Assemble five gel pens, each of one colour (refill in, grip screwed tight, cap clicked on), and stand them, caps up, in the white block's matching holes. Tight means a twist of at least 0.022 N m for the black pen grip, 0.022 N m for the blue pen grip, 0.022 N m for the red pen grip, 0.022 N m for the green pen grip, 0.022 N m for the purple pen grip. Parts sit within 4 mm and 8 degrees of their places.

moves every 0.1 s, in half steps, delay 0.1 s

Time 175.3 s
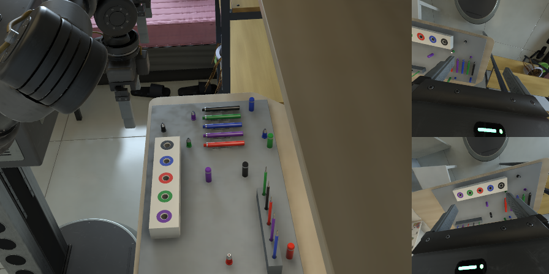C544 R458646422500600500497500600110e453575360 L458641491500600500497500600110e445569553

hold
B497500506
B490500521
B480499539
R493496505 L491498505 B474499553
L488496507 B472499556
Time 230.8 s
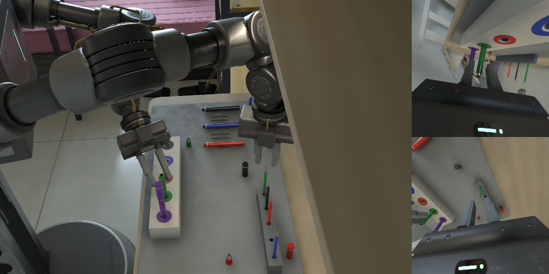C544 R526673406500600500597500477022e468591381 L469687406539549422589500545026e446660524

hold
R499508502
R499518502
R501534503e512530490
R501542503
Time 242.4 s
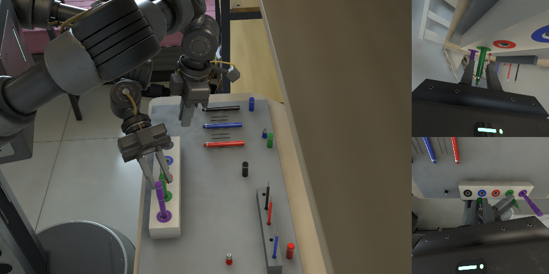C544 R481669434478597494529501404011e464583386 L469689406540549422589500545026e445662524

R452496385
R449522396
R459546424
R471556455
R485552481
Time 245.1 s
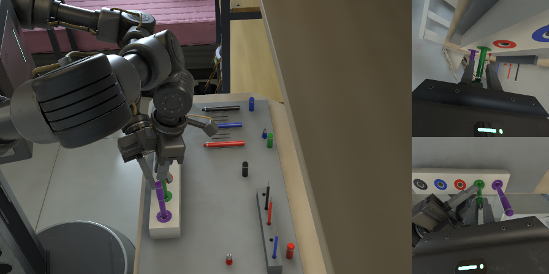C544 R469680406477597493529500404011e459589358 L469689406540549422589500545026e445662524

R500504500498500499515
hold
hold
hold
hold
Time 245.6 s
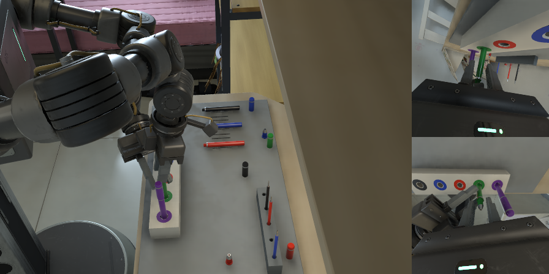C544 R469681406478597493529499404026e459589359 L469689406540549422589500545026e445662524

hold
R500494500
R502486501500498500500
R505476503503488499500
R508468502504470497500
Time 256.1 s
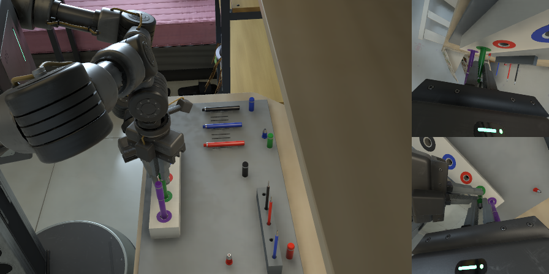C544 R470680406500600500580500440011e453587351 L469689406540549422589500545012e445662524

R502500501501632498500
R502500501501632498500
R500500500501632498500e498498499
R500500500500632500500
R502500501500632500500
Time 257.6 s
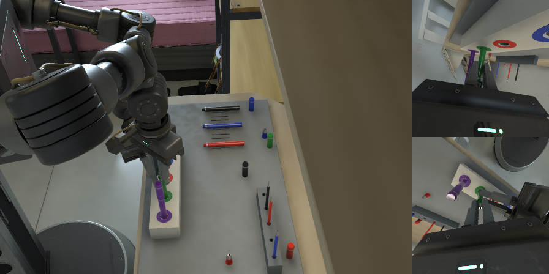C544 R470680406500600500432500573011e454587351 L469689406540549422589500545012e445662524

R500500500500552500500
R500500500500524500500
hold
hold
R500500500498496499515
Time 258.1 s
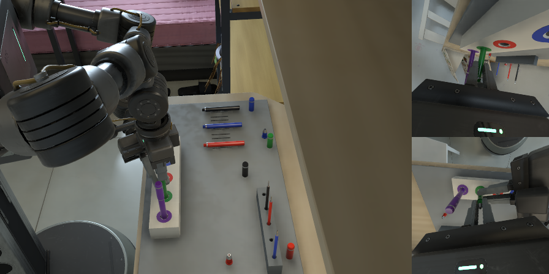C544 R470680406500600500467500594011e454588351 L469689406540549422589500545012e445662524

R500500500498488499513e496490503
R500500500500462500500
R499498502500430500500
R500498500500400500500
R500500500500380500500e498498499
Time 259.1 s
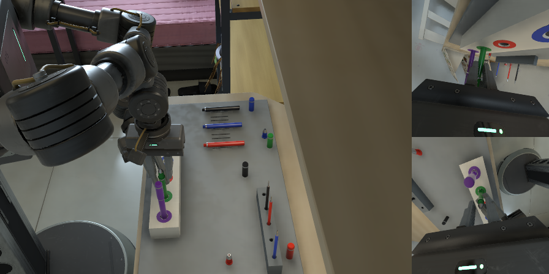C544 R470681406500600500400500494024e454588351 L469689406540549422589500545012e445662524

R497500501500370500500e499500497
R500500500500370500500
R500500500500368500500e499496502
R500498500500368500500
R500498500501368498500
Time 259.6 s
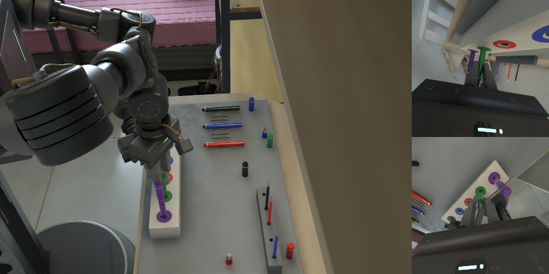C544 R470680406500600500461500408024e454588351 L469689406540549422589500545012e445662524

R500500500501368498500e497498501
R500500500500368500500
R500500500498368499500
R499500502500370500500
R498500499500370500500e499498502
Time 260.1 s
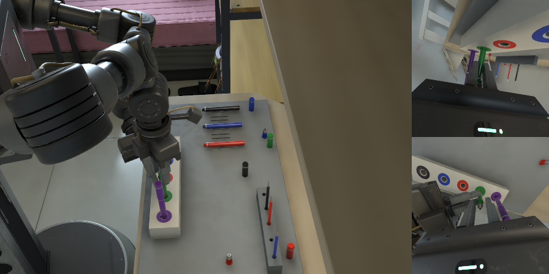C544 R470680406500600500565500424024e454587351 L469689406540549422589500545012e445662524

R498500499500368500500
R500498500500368500500
R499500502500368500500e499498502
R499500502500372500500e504510497
R500500500500380500500
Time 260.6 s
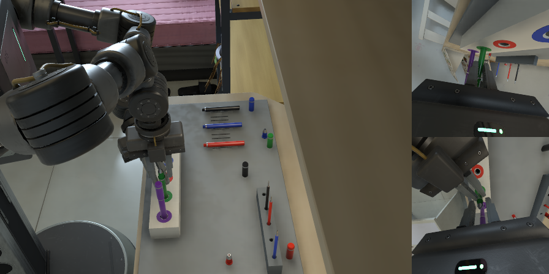C544 R470680406500600500597500524024e454587351 L469689406540549422589500545012e445662524

R500500500500410500500
R500500500500452500476
R500500500500516500500
R500498500500570500500
R500500500500608500500
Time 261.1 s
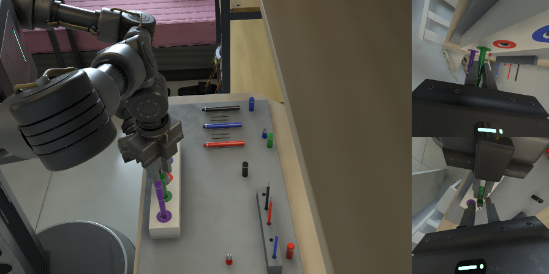C544 R470680406500600500568500573022e454589350 L469689406540549422589500545012e445662524

R499500502500624500500e502500501
R499500502500630500500
R499498502500632500500
R499500502501632498500e498500499
R500500500501632498500
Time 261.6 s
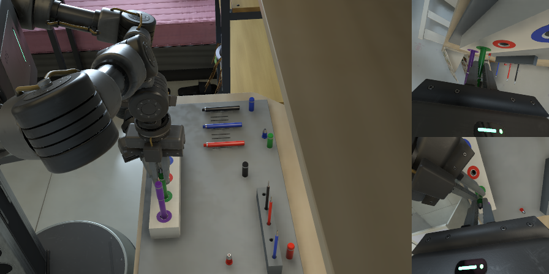C544 R470680406500600500598500481011e455590350 L469689406540549422589500545012e445662524

R502500501500630500500
R502498501500632500500e500498500
R502500501501630498500
R502500501501630498500
R500500500500630500500e498498499
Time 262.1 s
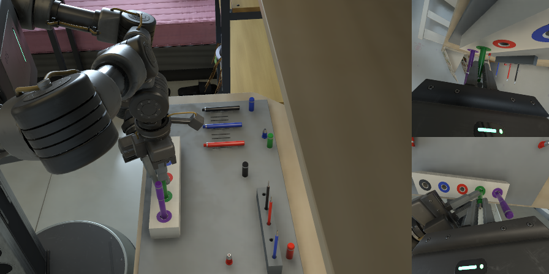C544 R470681406500600500527500404011e455590350 L469689406540549422589500546012e445662524

R500500500500632500500
R502498501498632499500
R502498501498632499500e501498503
R502500501500632500500
R500500500501632498500e498498499
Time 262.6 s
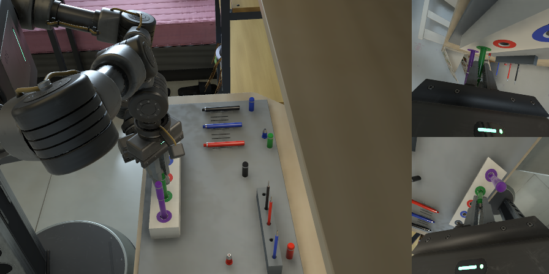C544 R470681406500600500426500433011e455590350 L469689406540549422589500546012e445662524

R500500500501632498500
R501498498500630500500
R500500500500632500500e499498502
R500500500500632500500
R500500500498626499500
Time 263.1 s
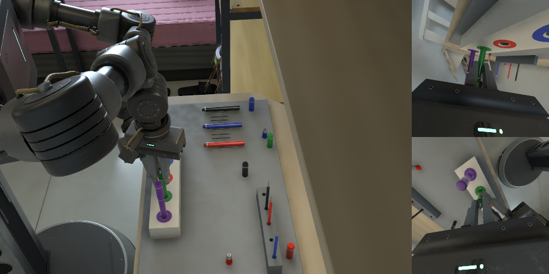C544 R470681406500600500407500536011e455591350 L469689406540549422589500545012e445662524

R500498500500614500500e500498500
R500500500500584500500
R500500500500552500500
R500500500500526500500
hold
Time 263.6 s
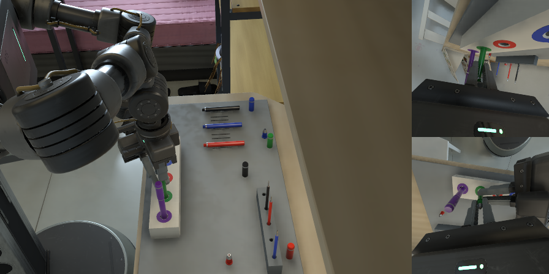C544 R470681406500600500463500593011e455590350 L469689406540549422589500545012e445662524

hold
hold
R500498500499494497515
R500498500499486497513
R500500500500460500500
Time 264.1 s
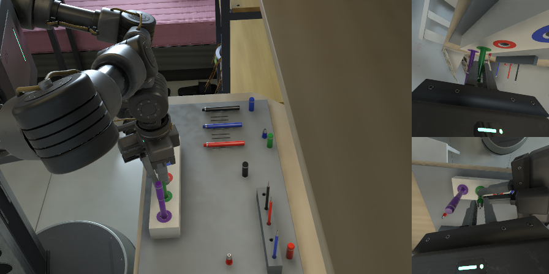C544 R470681406501600500466501594023e455590350 L469689406540549422589500545012e445662524

R500500500500432500500
R500500500500402500500e497498501
R499500502500380500500
R499500502500370500500
R499500502500370500500e500498500
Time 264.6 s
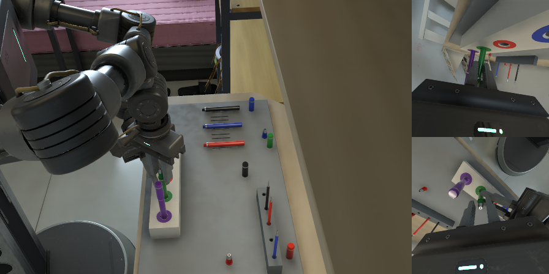C544 R470681406500600500412500547024e455590350 L469689406540549422589500545012e445662524

R498500499500368500500
R498498499498368499500
R498500499498368499500e499498502
R500500500500370500500
R500500500500370500500
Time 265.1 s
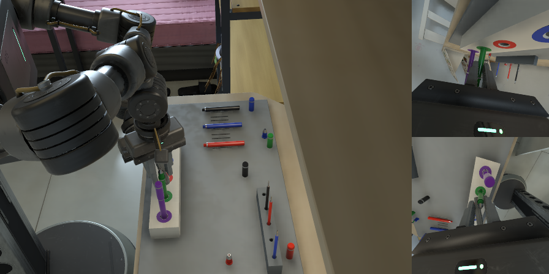C544 R470681406500600500418500442024e455590350 L469689406540549422589500545012e445662524

R500498500500370500500e500498500
R500500500500368500500
R499500502500370500500
R499500502500370500500e499498502
R500498500500368500500
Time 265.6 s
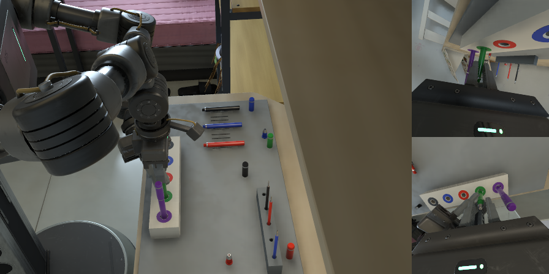C544 R470681406500600500515500401024e455591350 L469689406540549422589500545012e445662524

R500498500500368500500
R500500500500370500500e500498500
R500500500500370500500
R500500500500368500500
R497500501500368500500e497498501
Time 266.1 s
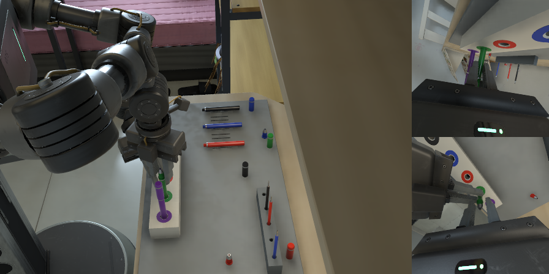C544 R470681406500600500595500470024e455590350 L469689406540549422589500545012e445662524

R500500500500370500500
R500498500500368500500
R500500500500370500500e500498500
R500500500500376500500
R500500500500388500476
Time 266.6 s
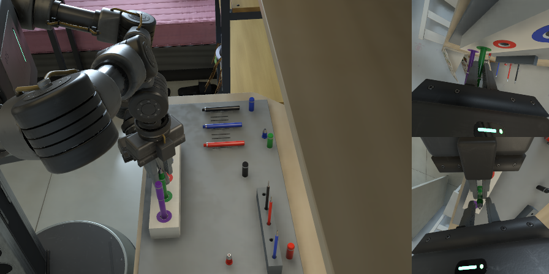C544 R470681406500600500571500571024e455590350 L469689406540549422589500545012e445662524

R499500502500416500500
R500500500500448500500
R500500500500476500500
hold
hold
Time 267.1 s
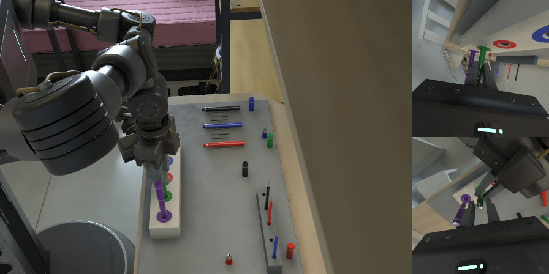C544 R470681406500600500526500597024e455591350 L469689406540549422589500545012e445662524

hold
hold
hold
hold
R499498502500516500500e498492504
R499498502500538500500
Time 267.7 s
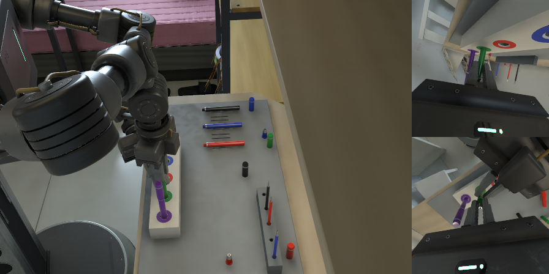C544 R470681406500600500526500596011e455591350 L469689406540549422589500545012e445662524

R499500502500570500500
R499500502500600500500
R500500500500620500500e498500499
R500500500500628500500
R499498502500630500500e497496496
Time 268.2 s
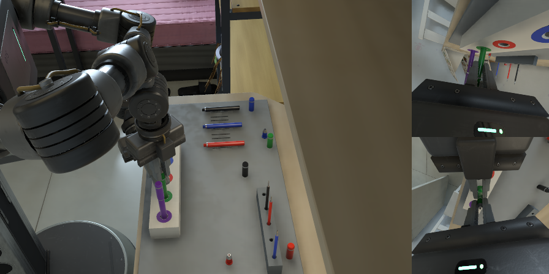C544 R470681406500600499584500554011e455590350 L469689406540549422589500545012e445662524

R499498502501630498500
R499500502501630498500e498498499
R499500502501632498500
R502500501501634498500
R502500501501632498500e499500497
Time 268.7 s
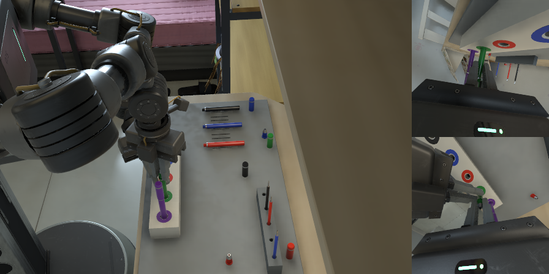C544 R470681406500600500586500449011e455590350 L469689406540548422589500546012e445662524

R502500501500632500500
R502498501500632500500
R502498501501632498500e498498499
R502500501501632498500
R500500500501632498500
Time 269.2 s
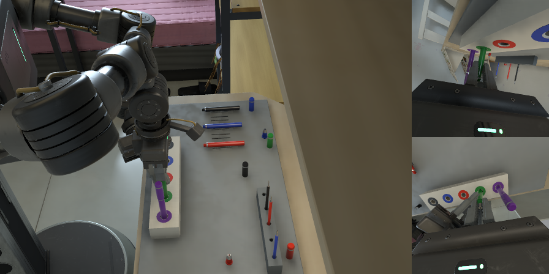C544 R470681406500600500493500400011e455591350 L469689406540549422589500546012e445662524

R500500500500632500500e499498502
R502500501500630500500
R502498501500632500500
R499498502500630500500e500500500
R500500500500632500500
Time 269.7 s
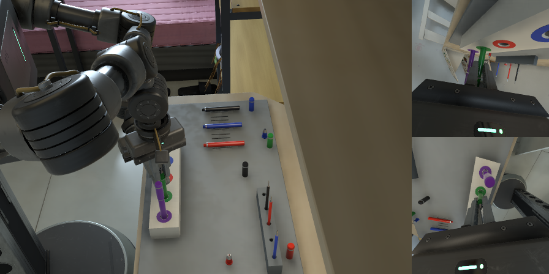C544 R470681406500600500408500462012e455591350 L469689406540549422589500545012e445662524

R500500500501634498500e499496502
R500500500501630498500
R502500501501620498500
R502500501500602500500
R502500501500570500500e499498502
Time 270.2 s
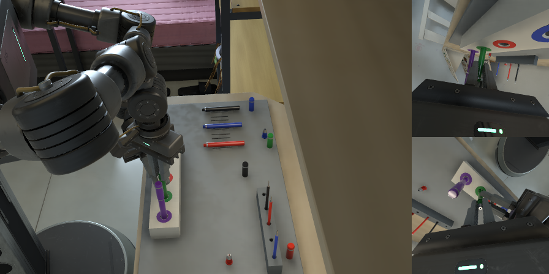C544 R470681406500600500422500562011e455591350 L469689406540549422589500545012e445662524

R500500500500538500500
R498500499500516500500
hold
hold
R500500500500500500515 L500500500500498500516
hold
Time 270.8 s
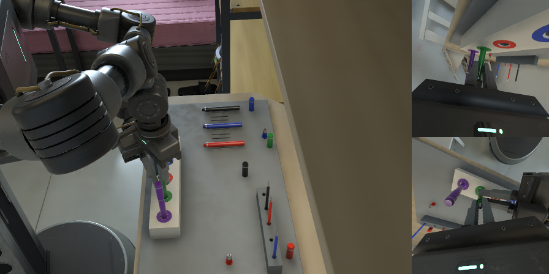C544 R470681406500600500439500580011e455590350 L469689406539549422589500545012e445662524

hold
L500500500500500500500
hold
hold
R500498500
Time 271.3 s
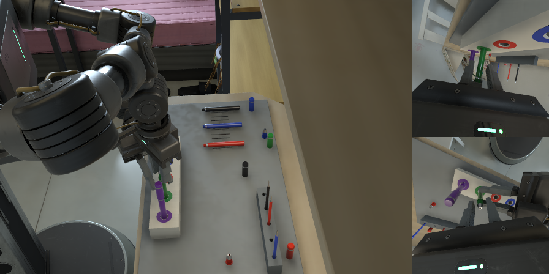C544 R470681406500600500439500580026e455590350 L469689406540549422589500545028e445662524

R502490501
R504484504500496500500
R522480518500486500500 L499498502
R544484533498472499500
R572498553498454499500
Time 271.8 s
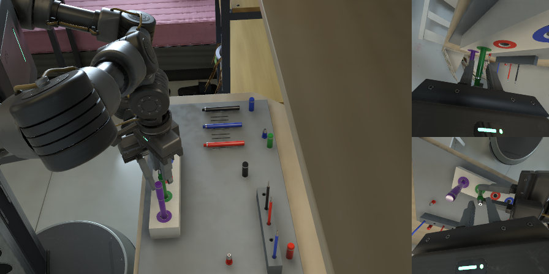C544 R471678407500600500437500577026e455589351 L469689405540549422589500545028e445662524

R592516570500438500506e545502589
R606528579500430500500e550510603
R613534583501426498500e549516613
R614536585501426498500e550530616
R612536585501426498500e546544619 L500500500
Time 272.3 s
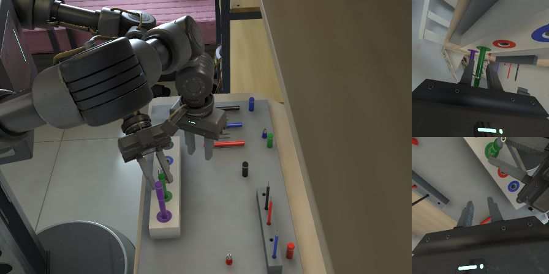C544 R493682423499600500407500538032e465590372 L469689406540549422589500545028e445662524

R612536585501426498500e539552624
R611536582501426498500e531560631
R609534578501430498500e522568640
R600534574501434498500e510578650
R583528561499446497500e496578643
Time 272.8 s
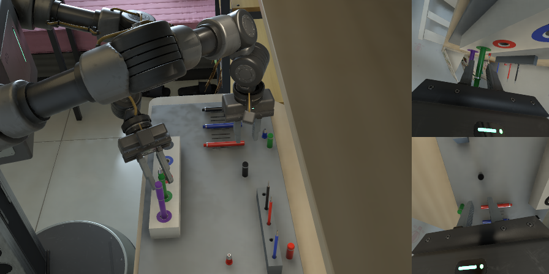C544 R520690443499600500403499477032e474603404 L469689406540549422589500545028e445662524

R565522548500456496500e487574621
R540510531500472496500e488554579
R520504514
R507500504501496498500
hold
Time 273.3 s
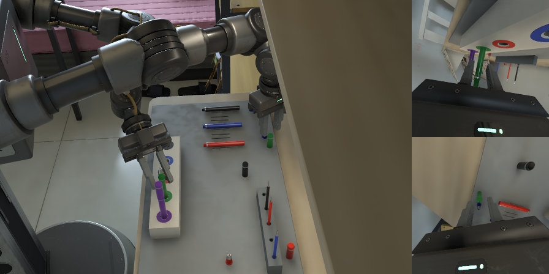C544 R534695453500600500415500448032e473618429 L469689406540549422589500545028e445662524

hold
hold
hold
hold
R501506498
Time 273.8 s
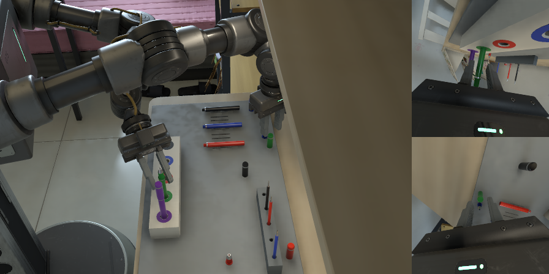C544 R534695453500600500415500447032e473618429 L469689406540549422589500545028e445662524

R500516500
R500530500
R502538501
R500536500500502500500
R500526500500502500468
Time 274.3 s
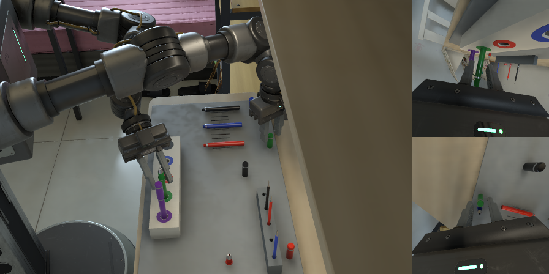C544 R534701453500600500415500447032e473622429 L469689406540549422589500545028e445662524

R500514500
R500508500
hold
hold
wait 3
R498494499500498500500 L493498510505508503500
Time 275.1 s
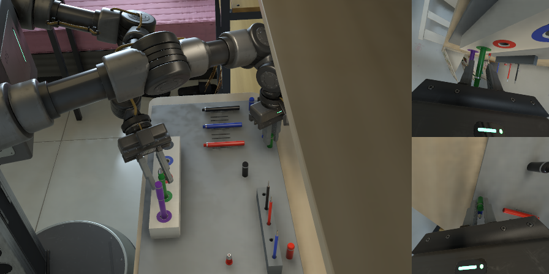C544 R535704453500600500415500448014e474624429 L469689406540549422589500545028e445662524

R492488494500494500500 L485498522515520505500e512454512
R476474481500486500500 L474500543530538508500e517424520
R456458467500474500500 L464504563542554510500e518398522
R436442453500462500500 L461510579551564510500
R421438443500452500500 L463512589557570506500
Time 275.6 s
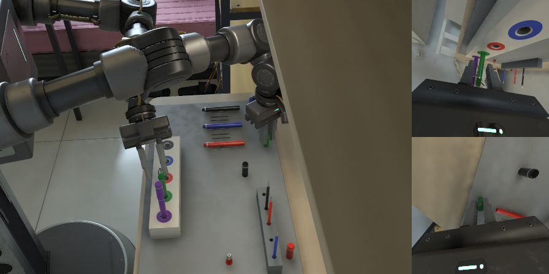C544 R531700450500600500420500440014e475616420 L465690413520563425597498524028e448650527

R410436433499446502500 L471514599560574501500
R400436426501440503500 L484512608563578493500
R395436424501438503500 L507514608563578485500
R392440420499438502500 L530512602560578474500
R391444419499440502500 L554510589555580465500
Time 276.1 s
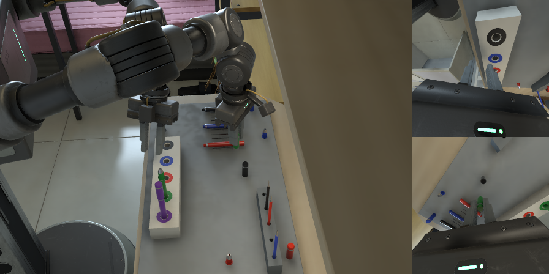C544 R509684435501600500455501411014e471595388 L460693437487592464593498462028e448622520

R391448419498440504500 L575508578552580459500
R391452419498438504500 L593506560546580452500e468438415
R391456419498438504500 L607506540540582446500e473458433
R400464426498446504500 L608502520530578444500e487484467
R417472439498456504500 L604500507523572444500e497498492
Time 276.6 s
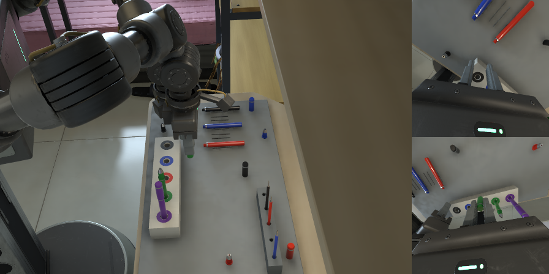C544 R483672415501600501505500400014e456583361 L479695454513599505548498412028e442605502

R443482461498468504500 L588498503515560452500e505506512
R470490479499482502500 L564498502508542466500e508510520
R487496491 L538500501503524479500e508512520
R495498497499498502500 Le505510512
R498500499 L504500497500504496500
